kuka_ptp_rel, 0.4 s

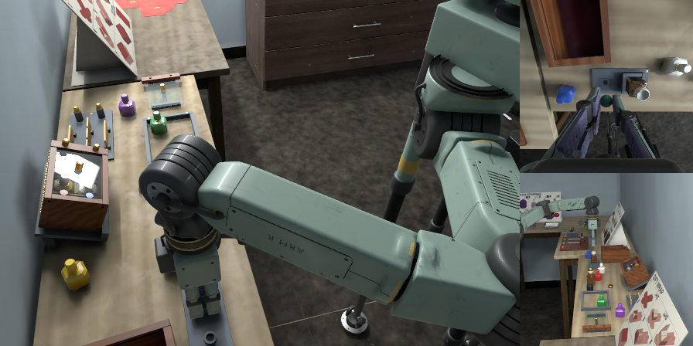R joints -53 99 79 106 78 99 142, 700 -4 132, 0 0 -100, -29 -96 0, 18. Torso joints 618. Camera 804 322 699, -38 -62 -69, -85 52 0

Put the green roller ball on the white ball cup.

PTP_REL {A1 2.47, A2 5.00, A3 -0.22, A4 0.13, A5 -4.93, A6 -1.37, A7 -3.30}
GRIP(15.4)
SET_torso({t1 1.1})
